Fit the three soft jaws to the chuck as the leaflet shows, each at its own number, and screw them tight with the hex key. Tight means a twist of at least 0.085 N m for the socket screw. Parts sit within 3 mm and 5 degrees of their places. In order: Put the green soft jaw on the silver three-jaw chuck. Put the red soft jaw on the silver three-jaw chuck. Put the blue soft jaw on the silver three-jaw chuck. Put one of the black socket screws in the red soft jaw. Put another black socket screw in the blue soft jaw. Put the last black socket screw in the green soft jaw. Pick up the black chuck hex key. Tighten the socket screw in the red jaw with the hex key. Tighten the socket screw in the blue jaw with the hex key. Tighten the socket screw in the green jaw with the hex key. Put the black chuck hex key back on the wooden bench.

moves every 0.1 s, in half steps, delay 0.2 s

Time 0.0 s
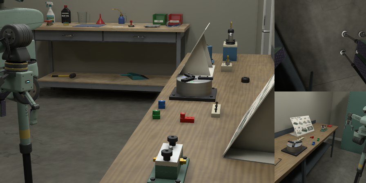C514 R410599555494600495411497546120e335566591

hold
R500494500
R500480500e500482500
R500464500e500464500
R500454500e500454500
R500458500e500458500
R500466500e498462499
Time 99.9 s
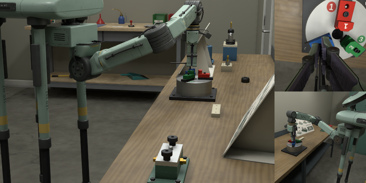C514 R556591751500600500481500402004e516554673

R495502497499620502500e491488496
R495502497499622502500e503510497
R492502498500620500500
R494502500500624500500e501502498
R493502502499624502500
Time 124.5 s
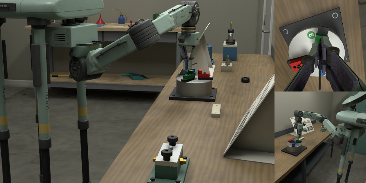C514 R550591730501600500418501557004e502549655

R497500505499620502500e507508504
R498500506500622500500e503502503
R500500506500618500500e503502503
R502500507500618500500e503500503
R502500507500622500500e503498505
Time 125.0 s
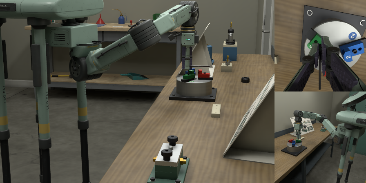C514 R549591732500600499512501599004e503549656

R505500505500620500500e503502503
R505500503501620498500e499494504
R506500502501622498500e499498502
R506500502500610500500
R504492501500570500500
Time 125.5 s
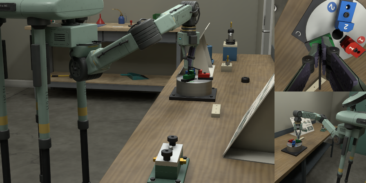C514 R550591733500600500597500524004e504548658

R500484500500520500500
R496486499501456498500
R496496499500408500500
R494500498500384500500e519536497
R495500497500376500500
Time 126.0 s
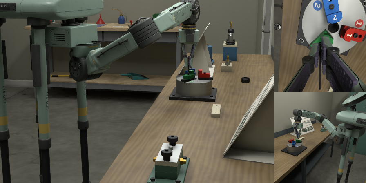C514 R550588733500600500597500526004e505550658

R495500497498378499500e517534498
R495502495498378499500e507516498
R498502493498378499500e501508496
R498500493500380500500e497502495
R502500494499380502500e499502498
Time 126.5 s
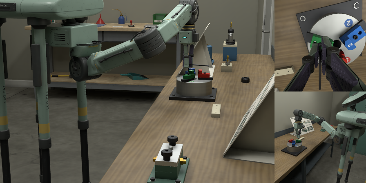C514 R549589732500600500519500598004e508556657

R502500492499382502500e497496497
R503500495500382500500e497496497
R505500495501380498500e497498497
R505500495500380500500e496496499
R507500498500380500500e502504501
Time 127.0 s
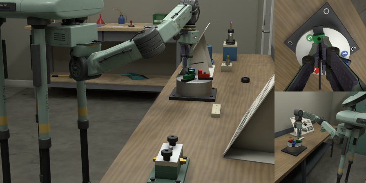C514 R549589730500600500428500570004e507556656

R506500500500380500500e501500502
R508500500500380500500e503502503
R508500502500376500500e499494502
R505500503501380498500e505504503
R503500505501380498500e501500502
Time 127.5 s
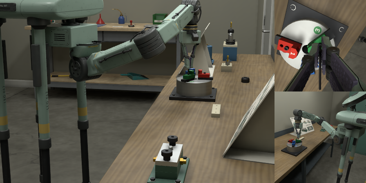C514 R551589730500600500405500467004e508556656

R503500505500380500500e507506506
R502500507500380500500e503498505
R502500507500378500500e507504506
R500500506500378500500e501496504
R500502506500386500500e505506503
